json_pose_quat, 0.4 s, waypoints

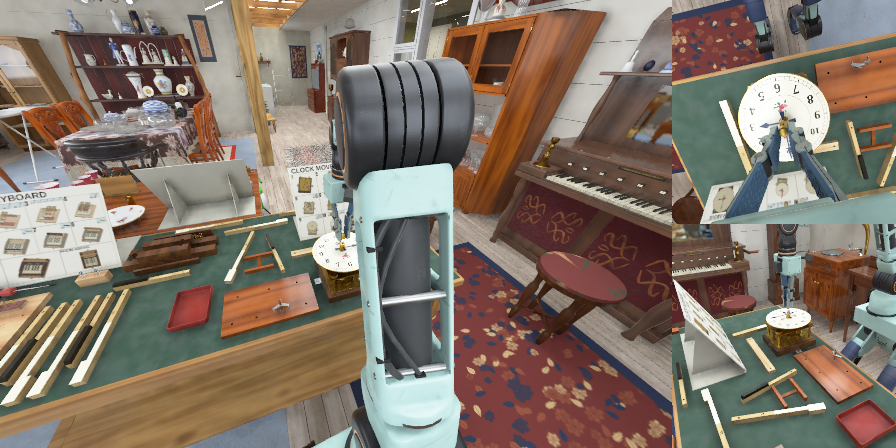R 492 -114 192, 0 0 -100, -1 100 0, 15. Base. Camera 2 103 603, 76 -30 -58, -37 -93 0
{"arm": {"position": [0.492, -0.114, 0.192], "rotation": [0.001, 0.003, -1.000, -0.001], "gripper": 0.015}, "base": [0.000, 0.000, 0.000]}

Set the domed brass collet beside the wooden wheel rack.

{"arm": {"position": [0.519, 0.028, 0.192], "rotation": [0.000, 0.003, -1.000, -0.003], "gripper": 0.006}}
